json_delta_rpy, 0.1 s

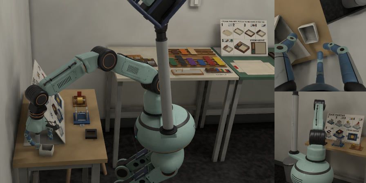R 478 421 71, 5 -4 -100, 65 76 0, 57, tips 0 -74 147, 15 8 147, -15 8 147. Base. Camera 58 1766 1070, 0 -89 -46, -100 -4 8

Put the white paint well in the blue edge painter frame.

{"arm": {"position": {"x": -0.1, "y": -3.2, "z": 0.5}, "rotation": {"roll": -0.2, "pitch": -0.1, "yaw": -7.0}}}
